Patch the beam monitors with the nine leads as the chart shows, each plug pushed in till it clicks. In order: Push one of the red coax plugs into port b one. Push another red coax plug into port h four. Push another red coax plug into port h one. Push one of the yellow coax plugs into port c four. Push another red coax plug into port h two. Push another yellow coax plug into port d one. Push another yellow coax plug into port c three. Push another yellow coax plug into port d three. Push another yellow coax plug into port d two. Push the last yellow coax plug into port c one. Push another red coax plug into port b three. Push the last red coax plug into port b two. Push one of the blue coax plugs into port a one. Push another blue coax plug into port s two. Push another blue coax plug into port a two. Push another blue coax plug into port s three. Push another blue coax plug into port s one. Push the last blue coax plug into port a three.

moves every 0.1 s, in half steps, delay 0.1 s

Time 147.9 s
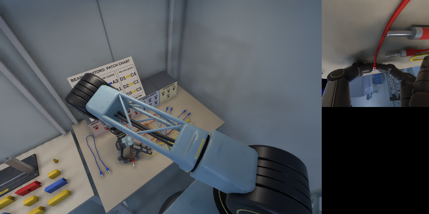C549 R454735346534576445592484535007t500482658i530625657m500512661r470624657e448579333

Rt500512492i500493506m500478485r500493506
Rt500515491i500492506m500476483r500493506
Rt500516491i500492506m500474483r500492506
Ri500492506r500492506
R501500499i500492506m500474482r500492506
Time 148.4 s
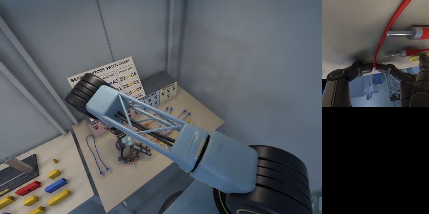C549 R454735346535576446592483535006t500482658i530617664m500511661r470613667e448579333

Rt500517490i500492506m500474482r500492505
Ri500492505r500492505
hold
Rt500517490i500492505m500473481r500494503
hold
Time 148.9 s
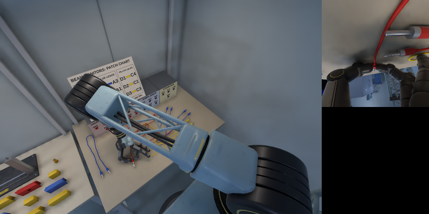C549 R455735346535576446592483535006t500482658i530614665m500511661r470603673e447579333

Ri500492505r500495502
Rr500495502
Rt500518489i500492505r500495502
Ri500499501r500502499
Ri500511491r500515491
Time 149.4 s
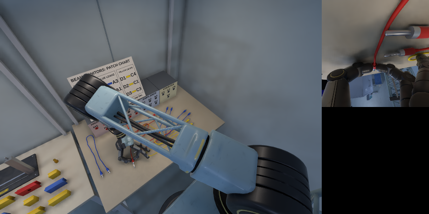C549 R455735346535576446592482535006t500483658i530613666m500512661r470598675e447579333

Ri500511491
Ri500510492r500515491
Rr500514490
Ri500503498r500512491
Ri500502498r500510491
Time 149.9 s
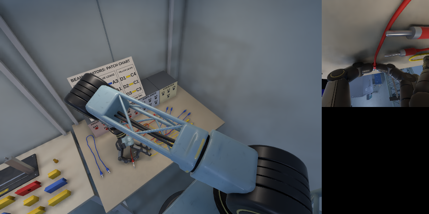C549 R454735346535576446592484535006t500483658i530625656m500512661r470620661e448579333

Ri500501499
hold
hold
hold
hold
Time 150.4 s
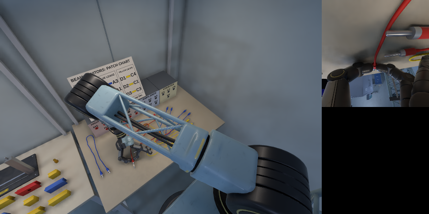C549 R454735346535576445592484535006t500483658i530623658m500512661r470626655e448579333

hold
hold
hold
hold
R497480503
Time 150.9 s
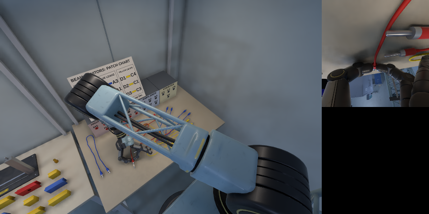C549 R454735346535576445592484535006t500483658i530623658m500512661r470626655e448579333

R493460507500504500500
R483442517500522500500
R476440527500544500500
R470448536500564500500
R465462536499576501500
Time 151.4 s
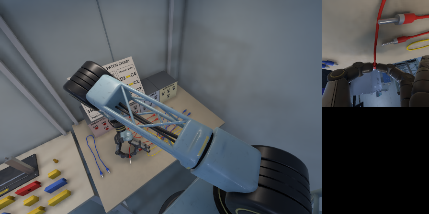C549 R449723350519577439598483510006t500483658i530623658m500512661r470626655e452568339

R465474533499582501500
R468482530499582501500
R470490530499582501500
R470494527499584501500
R472498528500584500500
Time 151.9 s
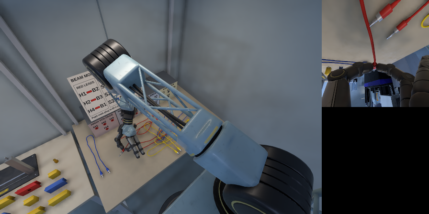C549 R439719359470576443576483438006t500483658i530623658m500512661r470626655e465560353

R472500526501582501500
R475502523501580501500
R477502523501576501500
R479500521501570501500
R479502518500564500500e537484525
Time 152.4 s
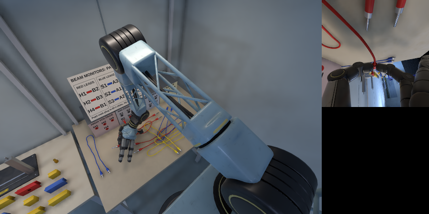C549 R432719366441576473523484404006t500483659i530623658m500511661r470626655e475553361

R477502514500560500500e526488517
R479502516500558500500
R477500514501558501500
R477502514503558500500
R476504516501558499500
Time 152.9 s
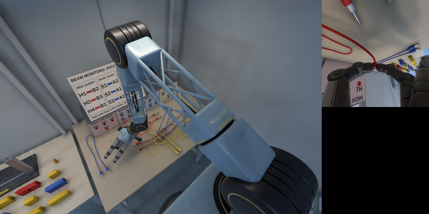C549 R427720370435576501478483404006t500483659i530623658m500511661r470626655e475551360

R475508520501558499500
R470510521501558499500
R468514524503560500500
R465516530503562500500
R462522536503554500500
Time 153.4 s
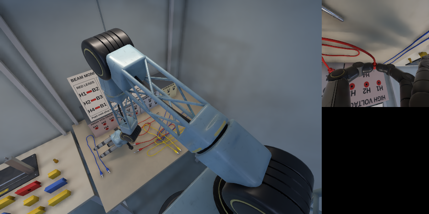C549 R420722377444577533434483427006t500483659i530623659m500511661r470626655e462554347

R459524541501540499500
R465522541501522499500
R475514534
R486506520
hold
